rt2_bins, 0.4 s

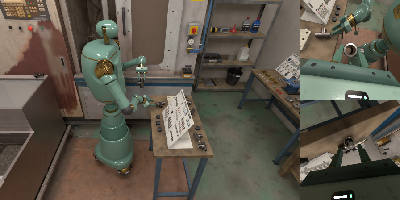R 402 7 910, 76 39 -52, -26 92 30, 46. L 289 172 1069, 1 -76 -65, -100 -1 -1, 37. Base. Camera 293 -1363 1991, 4 79 -61, 100 -3 3

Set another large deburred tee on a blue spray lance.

0 132 131 125 128 128 128 149 128 128 128 128 128 128 193 128 128 128
